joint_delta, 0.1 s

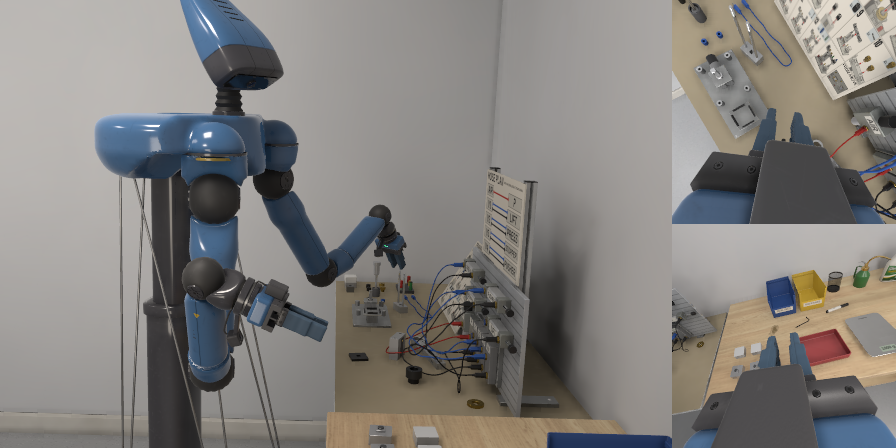R joints 72 9 139 70 -103 -32, 377 -469 398, 92 13 -37, 14 -99 0, 19. L joints 60 29 95 -1 -91 1, 383 749 245, 26 49 -84, 88 -47 -1, 24. Torso joints 721. Base. Camera 632 -1585 785, -20 97 -17, 98 21 3

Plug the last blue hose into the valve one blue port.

R500500499500500499500 L500500501500499500500 B501552500
